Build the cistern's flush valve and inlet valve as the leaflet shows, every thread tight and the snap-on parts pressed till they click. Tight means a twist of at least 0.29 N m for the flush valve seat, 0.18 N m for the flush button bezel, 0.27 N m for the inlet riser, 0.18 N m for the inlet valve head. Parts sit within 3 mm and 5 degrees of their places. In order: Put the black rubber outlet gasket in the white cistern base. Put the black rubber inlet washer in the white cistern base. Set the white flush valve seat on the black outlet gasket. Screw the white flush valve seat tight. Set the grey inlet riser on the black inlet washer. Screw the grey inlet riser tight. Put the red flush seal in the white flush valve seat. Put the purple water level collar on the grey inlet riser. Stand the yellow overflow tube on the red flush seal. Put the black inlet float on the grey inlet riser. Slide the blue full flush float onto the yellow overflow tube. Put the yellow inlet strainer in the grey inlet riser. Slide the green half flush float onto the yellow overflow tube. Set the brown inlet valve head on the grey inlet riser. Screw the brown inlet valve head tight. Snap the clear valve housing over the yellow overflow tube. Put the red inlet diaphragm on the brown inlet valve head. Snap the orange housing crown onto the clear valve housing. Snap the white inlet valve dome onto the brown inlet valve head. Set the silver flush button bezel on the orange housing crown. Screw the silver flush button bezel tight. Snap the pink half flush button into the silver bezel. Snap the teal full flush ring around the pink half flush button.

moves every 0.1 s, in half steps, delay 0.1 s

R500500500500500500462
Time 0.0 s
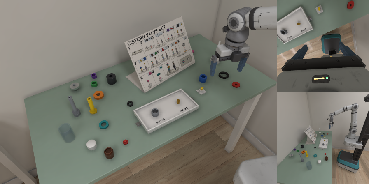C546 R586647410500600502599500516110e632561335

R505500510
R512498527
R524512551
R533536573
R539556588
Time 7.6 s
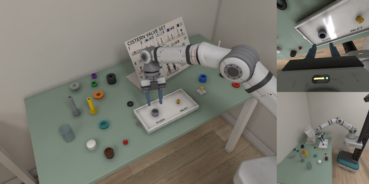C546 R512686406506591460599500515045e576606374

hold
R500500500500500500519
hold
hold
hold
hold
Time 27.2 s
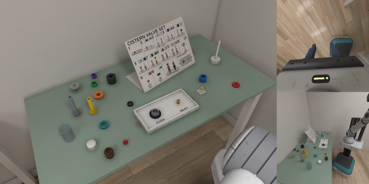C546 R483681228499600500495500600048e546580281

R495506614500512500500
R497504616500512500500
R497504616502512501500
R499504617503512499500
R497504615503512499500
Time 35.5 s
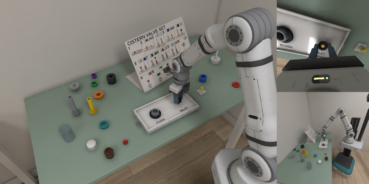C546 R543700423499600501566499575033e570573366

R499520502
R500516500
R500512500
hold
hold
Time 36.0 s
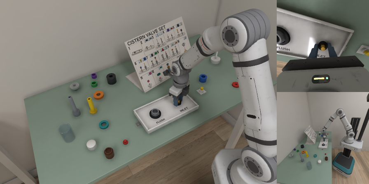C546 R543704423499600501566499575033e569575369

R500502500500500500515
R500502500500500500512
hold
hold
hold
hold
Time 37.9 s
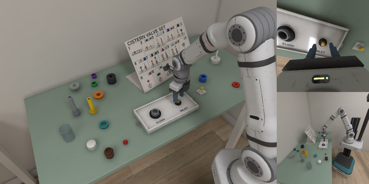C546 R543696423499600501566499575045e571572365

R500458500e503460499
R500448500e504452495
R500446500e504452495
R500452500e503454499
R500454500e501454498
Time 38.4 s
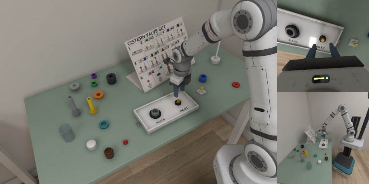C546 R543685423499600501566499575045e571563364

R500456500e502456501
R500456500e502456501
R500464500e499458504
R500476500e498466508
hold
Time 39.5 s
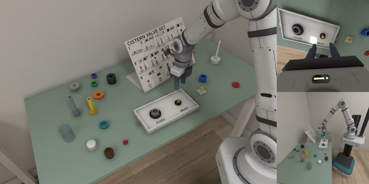C546 R543674423499600501566499575045e571549365

R502500501 B503500485
B505500471
B507500456
R502500501 B509499442
R502500501 B511499431
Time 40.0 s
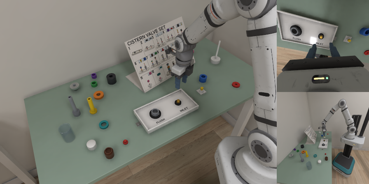C546 R545674426499600501569499573045e571549366

B513499420
R502500501499502502500 B514498410
B515498399
R502498501 B516497390
R502498501 B518495384
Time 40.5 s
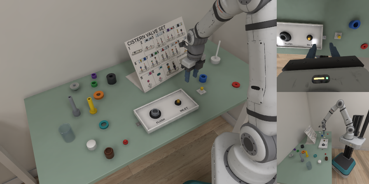C546 R561674436499600501582500558045e575549373

B517496384
B516497383
B518493384
B518491388
B513497398
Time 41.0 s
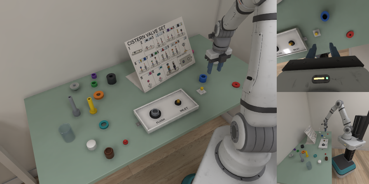C546 R592673447499600502596500528045e585549383

R503490484503500499500 B513494400
B516488416
B512493427
B511493426
B513488439
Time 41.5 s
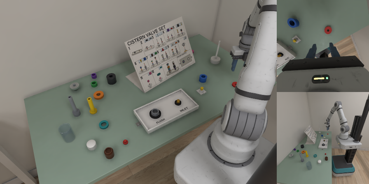C546 R623675446500600501600500497045e596550386

B510490451
R496500499 B506493457
B505491461
R500504506 B503489467
B501490474
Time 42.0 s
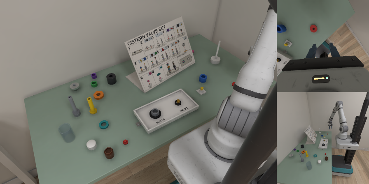C546 R639674442501600502598500479045e602549389

B500490482
R500498500500498500500
hold
hold
hold
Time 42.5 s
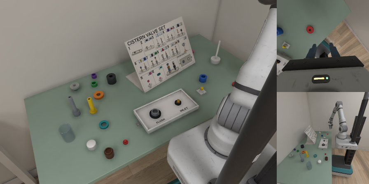C546 R643674441501600501597500476045e604549389

hold
hold
hold
hold
R497480510500498500479 B500500500
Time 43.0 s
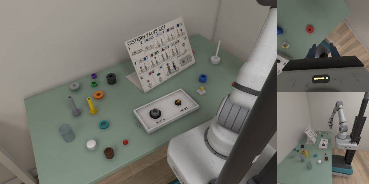C546 R643674441501600502597500476045e604549389

R490462526500496500500
R478454556500494500500
R470460583500492500500
R464470602500490500500
R460478607500490500500
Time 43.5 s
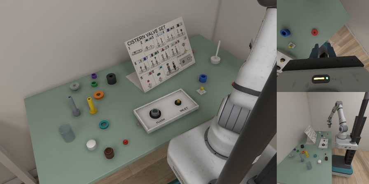C546 R639666451501600502598499480025e601549390

R460486607500492500500
R460490607500492500500
R460490607502492501500
R461490605502492501500
R461488605502492501500
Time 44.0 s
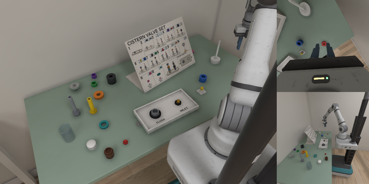C546 R629662478501600501599499488024e598557405

R460490607500492500500
R460494607500492500500
R462500601502492501500
R472510577502494501500
R482518549502496501500
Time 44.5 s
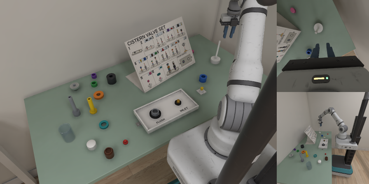C546 R619660505501600501600499495024e595571421

R493516523
R498506508
hold
hold
R496516501
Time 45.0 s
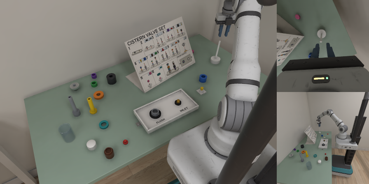C546 R616663512501600502600499497024e594576426

R491534501
R489554501
R491564501
R496570501
R499568502500498500500
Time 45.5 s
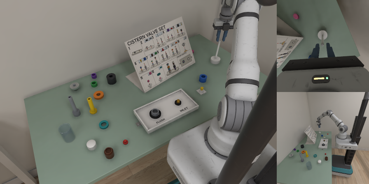C546 R614672512501600502600500497024e594579429

R501556503
R502540501
R500520500
hold
hold
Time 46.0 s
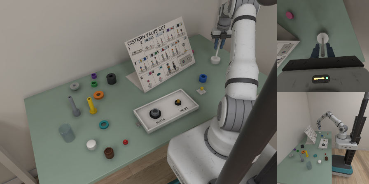C546 R614685512501600502600500498024e595585432

R501498498500500500476
hold
R500500500
hold
R500500500
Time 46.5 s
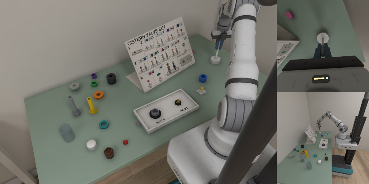C546 R614685512501600502600500498010e595585432

hold
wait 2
R498480499500498500500
R495458494500492500500
R479446479500480500500
R461452458500468500500
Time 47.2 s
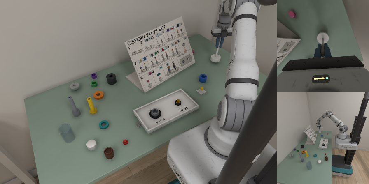C546 R614680512500600502600500501009e594583431

R441464441500460500500
R430474430500460500500
R426484422497460501500
R422488421497460501500
R421492418498460499500
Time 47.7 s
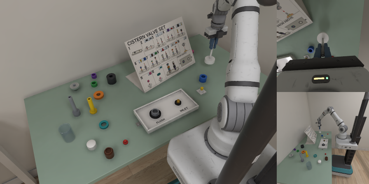C546 R598673495500600502594500535009e586566419

R420494416500460500500
R418494413499460502500
R420492416499460502500
R419492418498460499500
R417494417498460499500
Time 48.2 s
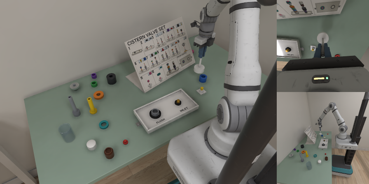C546 R578671474499600502576500566009e577554405

R417496417499460502500
R420496416499460502500
R420494416499460502500
R419492418500460500500
R419492418500460500500
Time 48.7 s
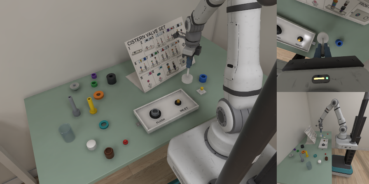C546 R557670453499600501548500588009e568546390

R418492415498460499500
R418494415497460501500
R419494418499460502500
R419494418499460502500
R420492416499460502500
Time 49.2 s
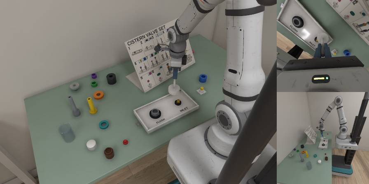C546 R536669432499600501514499599009e562541377

R418494415497460501500
R419496418497460501500
R424502423498460499500
R433510433500462500500
R456522455499472502500
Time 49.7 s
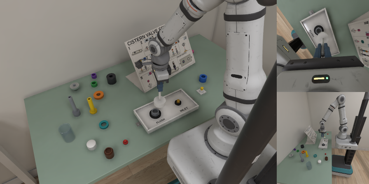C546 R516668412499600500478500598009e558540367

R478530478499484502500
R491522495
R496508501500498500500
hold
hold
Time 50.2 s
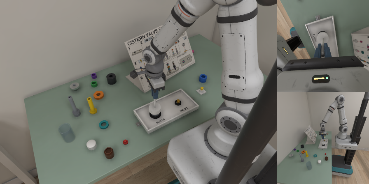C546 R511673407499600500468500595009e553541368

R502502501
hold
R503504499
R500508500
R500512500
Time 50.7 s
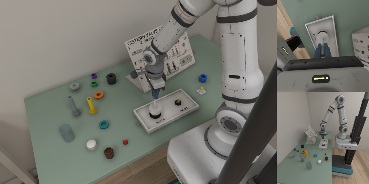C546 R512674407499600500468500595009e553541368

R500512500
R500508500
R500506500
R500508500
R501508498
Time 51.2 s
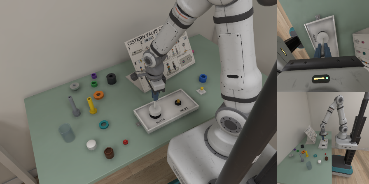C546 R511676407499600500468500595009e551542370

R501506498
hold
hold
R501502498500544500500
R501502498500588500500
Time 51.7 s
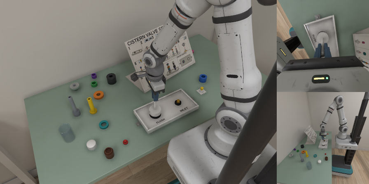C546 R512677408498600500470500595009e550542371

R501502498500610500500
R501502498500612500500
R500502500500612500500
R500502500500612500500
R502502501500614500500
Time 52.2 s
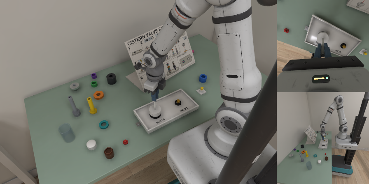C546 R512677407499600501560500580009e550542371

R502504501500614500500
R502502501500614500500
R502502501500612500500
R502502501500612500500
R502504501500614500500
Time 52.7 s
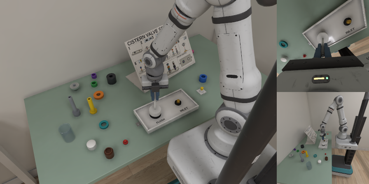C546 R512677406500600501600500494009e550542371

R502504501500614500500
R502504501500614500500
R502502501500614500500
R502502501500614500500
R502502501500612500500
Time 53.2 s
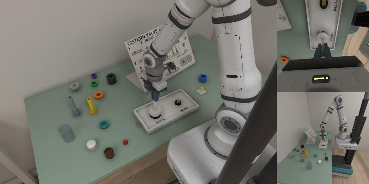C546 R510677405501600500550500413009e550542371

R504502499500612500500
R504502499500614500500
R504502499500606500500
R504502499500570500500
hold
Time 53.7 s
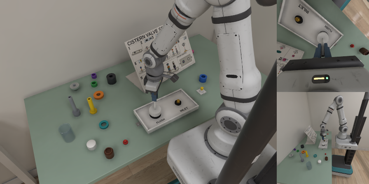C546 R510677406501600499460500409009e550542371

hold
hold
R500500500
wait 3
R502500501500500500514
R500500500500500500509
hold
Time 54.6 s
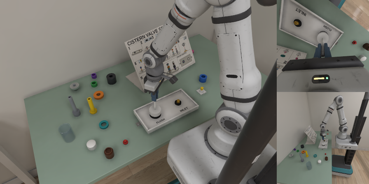C546 R510677406501600499455500411009e550542371

hold
hold
hold
R502500501500484500500
R503502499500442500500
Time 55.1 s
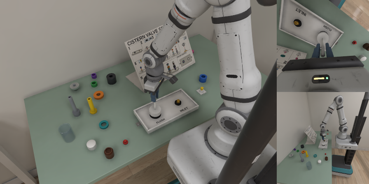C546 R510677406501600499455500411018e550542371

R503502499500404500500
R501502498500388500500
R500500500500384500500
R500500500500384500500
R500498500500384500500
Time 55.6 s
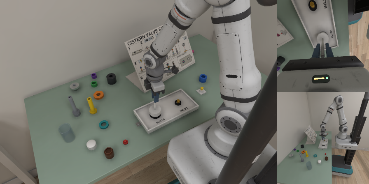C546 R510678405502600500539500408018e550542371

R500498500500384500500
R500500500500384500500
R500500500500384500500
R501500498500384500500
R503500499500384500500
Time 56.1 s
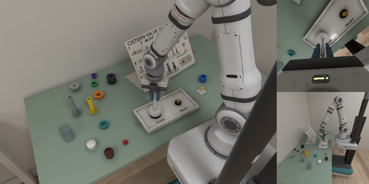C546 R512677406500600502599500485018e550542371

R502500501500384500500
R500500500500384500500
R500500500500384500500
R500500500500384500500
R500500500500386500500
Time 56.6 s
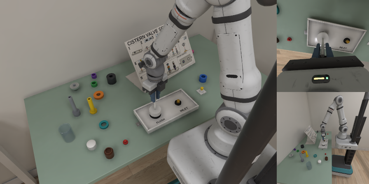C546 R512678406499600501564500577018e550542371

R500500500500386500500
R500500500500384500500
R500498500502384501500
R500498500502384501500
R500500500500384500500
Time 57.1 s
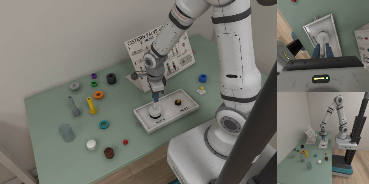C546 R512677407498600500469500595018e550542371

R500500500500384500500
R500500500500384500500
R500498500502384501500
R500500500502384501500
R500500500500384500500
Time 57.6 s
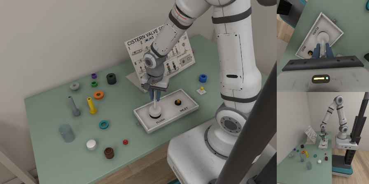C546 R511677408499600499403499522018e550542371

R500500500500384500500
R500500500500402500500
R500500500500444500500
R500500500500480500500
hold
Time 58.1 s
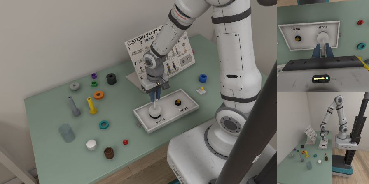C546 R510677407500600498414500449018e550542371

hold
R500498500500502500482
hold
hold
hold
R502500501
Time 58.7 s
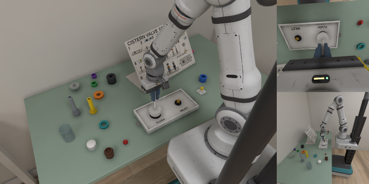C546 R510677407500600499414500449010e550542371

hold
R502500501500516500500
R502500501500558500500
R502502501500596500500
R502502501500614500500
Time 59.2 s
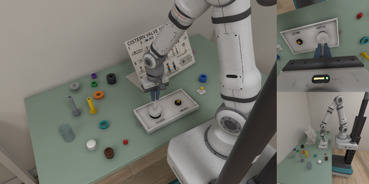C546 R510677407500600498404500472009e550542371

R502502501500618500500
R502502501500618500500
R502502501500618500500
R503502499500616500500
R503502499500616500500
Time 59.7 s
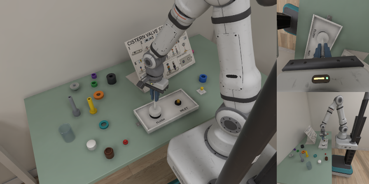C546 R511677408499600499426500567009e550542371

R504502499500618500500
R504502499500618500500
R504502499500618500500
R504502499500618500500
R504502499500618500500
